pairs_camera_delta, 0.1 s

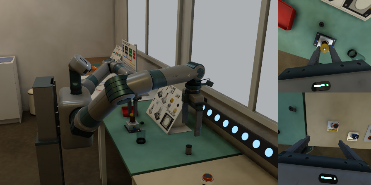R 232 154 1295, 0 95 31, 23 31 -92, 128. L -46 150 2019, 0 95 32, 74 21 -64, 39. Base. Camera 890, 0 -95 -31

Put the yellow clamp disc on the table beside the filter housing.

L: position x=+1 y=-26 z=-9 grip=-10 | base forward=+0 left=+0 turn_left=+0.0
